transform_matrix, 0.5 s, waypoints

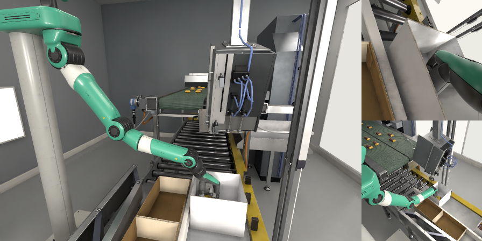R 775 22 64, 5 -28 -96, 81 57 -12, 26, tips 21 26 153, 22 91 154, 9 55 79. Camera 776 -721 669, -19 95 -24, 98 20 0
matrix: -0.583 0.811 0.053 0.775 0.770 0.572 -0.282 0.022 -0.259 -0.124 -0.958 0.064; gripper: 0.026; thumb: 0.021 0.026 0.153; index: 0.022 0.091 0.154; middle: 0.009 0.055 0.079

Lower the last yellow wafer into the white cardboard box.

matrix: -0.582 0.812 0.049 0.774 0.771 0.570 -0.284 0.023 -0.258 -0.127 -0.958 0.051; gripper: 0.011; thumb: 0.022 0.043 0.150; index: 0.024 0.073 0.151; middle: 0.009 0.056 0.079
